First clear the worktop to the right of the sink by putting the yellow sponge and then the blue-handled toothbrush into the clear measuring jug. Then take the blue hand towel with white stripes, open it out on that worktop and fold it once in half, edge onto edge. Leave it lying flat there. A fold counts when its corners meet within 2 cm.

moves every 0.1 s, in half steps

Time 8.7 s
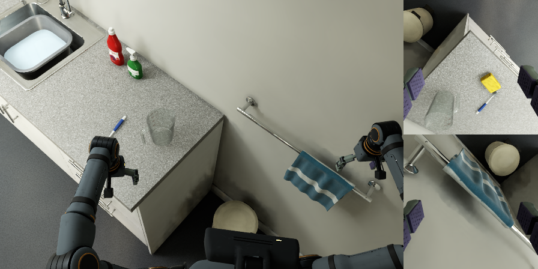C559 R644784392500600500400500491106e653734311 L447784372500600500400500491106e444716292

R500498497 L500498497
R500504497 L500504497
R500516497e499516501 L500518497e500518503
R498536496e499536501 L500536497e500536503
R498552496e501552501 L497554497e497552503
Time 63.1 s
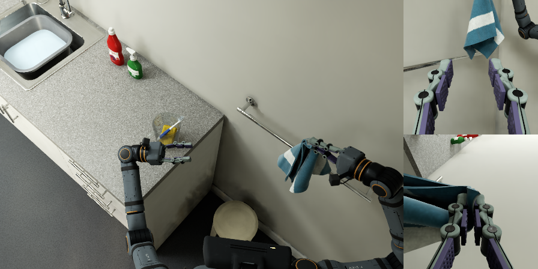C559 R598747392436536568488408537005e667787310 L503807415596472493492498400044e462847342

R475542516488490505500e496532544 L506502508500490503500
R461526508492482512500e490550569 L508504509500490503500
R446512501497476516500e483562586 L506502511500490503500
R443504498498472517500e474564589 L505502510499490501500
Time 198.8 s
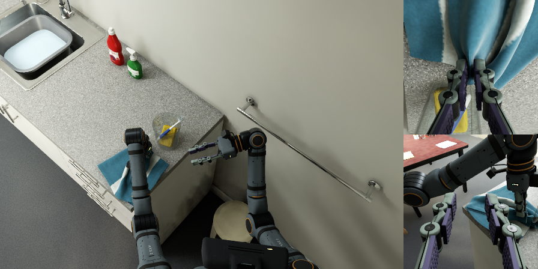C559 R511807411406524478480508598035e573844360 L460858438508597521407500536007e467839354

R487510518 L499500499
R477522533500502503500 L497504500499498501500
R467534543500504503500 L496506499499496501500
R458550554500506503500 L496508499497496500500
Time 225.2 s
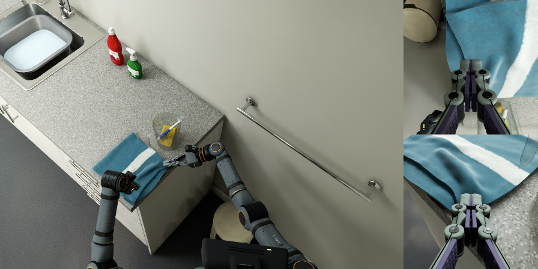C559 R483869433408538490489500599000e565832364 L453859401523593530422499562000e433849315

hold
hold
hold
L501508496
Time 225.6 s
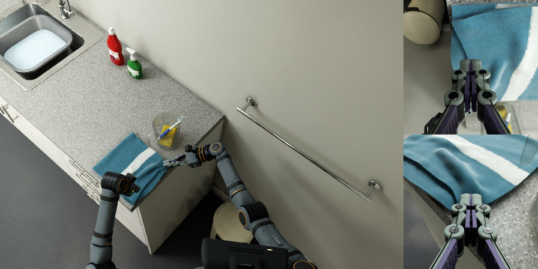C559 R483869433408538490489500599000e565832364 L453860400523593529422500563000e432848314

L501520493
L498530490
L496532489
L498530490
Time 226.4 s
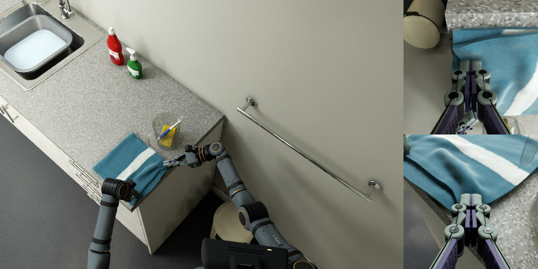C559 R483869433408538490489500599000e565832364 L452868398523593529422500563000e430849308

L498502493
L495500490
L492500488
L492500485
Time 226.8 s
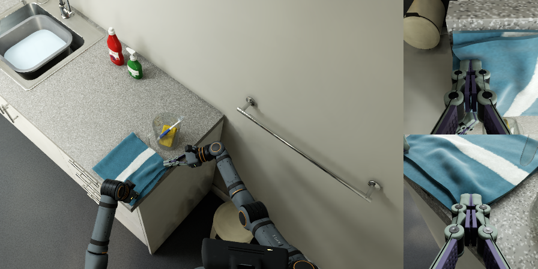C559 R483869433408538490489500599000e565832364 L451869396523593529423500563000e428847306

L489500482
L489498482
L490498484
L493498486
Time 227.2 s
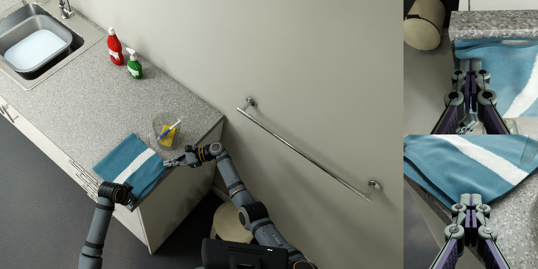C559 R483869433408538490489500599000e565832364 L449869394523593529422500563000e424842302

L496498489
L498500493
hold
hold
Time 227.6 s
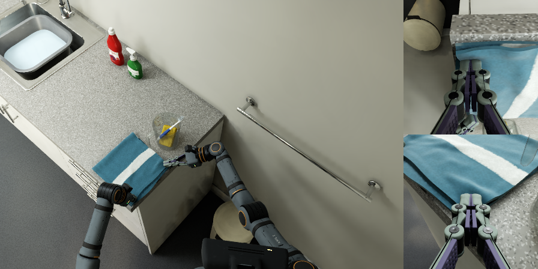C559 R483869433408538490489500599000e565832364 L449869393523593529422500563000e422840300

L500490497
L500480497
R507494498 L499468499500502500500
R508484499500502497500 L497458497
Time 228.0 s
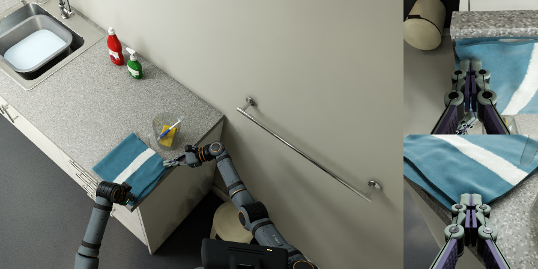C559 R483869433408538490489500599000e565832364 L449866393523593529423500563000e422839301

R516470500 L495446493
R523454499500500500500 L492438488
R535442494498496506500 L486434480
R546434487498492511500 L483434474499500501500
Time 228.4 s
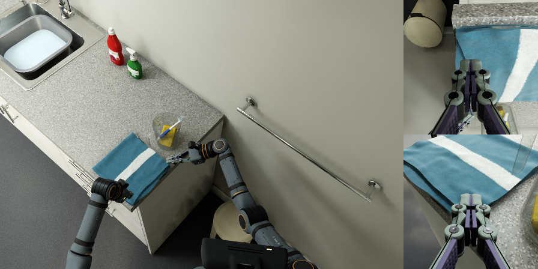C559 R487862433408537489489501599000e566837362 L446855392523593529423500564000e417830301

R555430480498488514500 L481444473
R564424473498484517500 L486456477
R572424467497484519500 L492472482
R573426466495484517500
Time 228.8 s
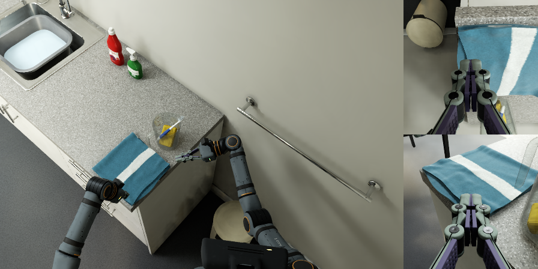C559 R498849429406529482481500598000e571841361 L444848388523593528423500564000e412813296

R563440468497486513500
R549454474499490510500
R529472483499494507500
R514484491499496504500
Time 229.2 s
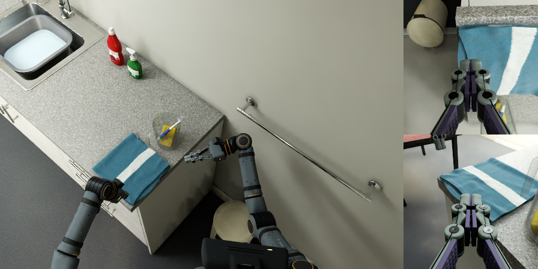C559 R505842426406524477476500597000e575845360 L444848388523593528423500564000e411811295

hold
hold
R503498497
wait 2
R503498497500500500540 L500498494500500500540
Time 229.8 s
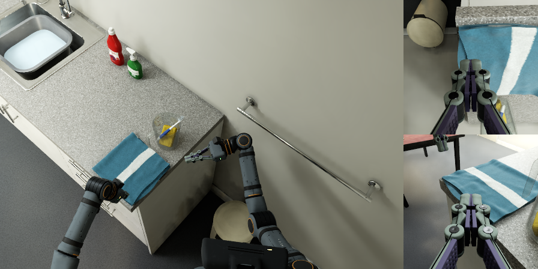C559 R505842425406523476476500597000e575845360 L444848388523593528423500564000e411811295

R503498497500500500540 L500498494500500500540
R503498497500500500540 L501498496500500500540
R503498497500500500540 L501498496500500500540
R503498497500500500540 L501498496500500500540
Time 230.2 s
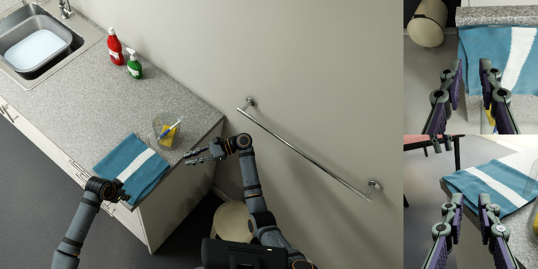C559 R505842425406523476476500597025e575845360 L444848388523593528423500564028e411812295

R501498499500500500540 L501498496500500500540
R501498499500500500531 L502498494500500500528
hold
hold
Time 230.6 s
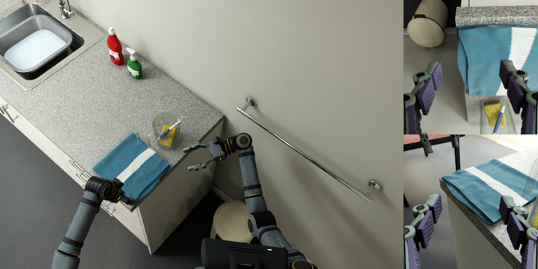C559 R505842425406523476475501597070e575844361 L444848389523593528423500564070e411812295

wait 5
R504498498
hold
hold
hold
hold
R503496497
hold
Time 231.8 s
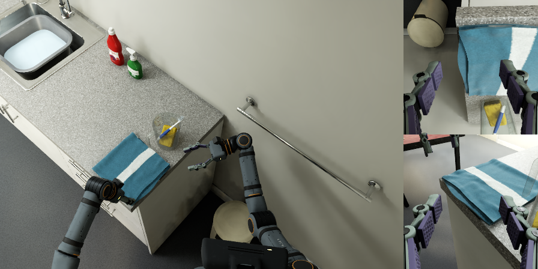C559 R505842426406523476476501597070e575844361 L444848388523593528423500564070e411812295

hold
R503498497
hold
hold
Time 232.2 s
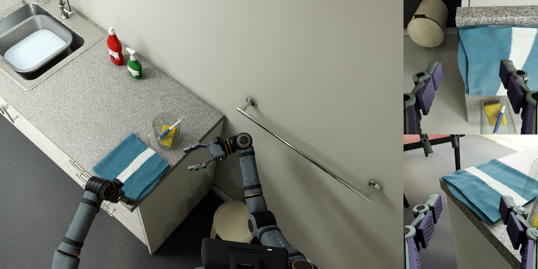C559 R506842426406523476475501597070e575844361 L444848388523593528423500564070e411812295

hold
hold
hold
hold
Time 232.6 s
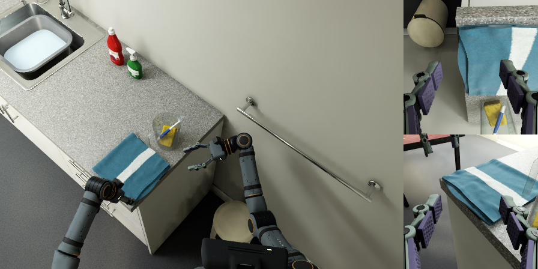C559 R506842425406523476475501597070e575844361 L444848388523593528423500564070e411812295

done
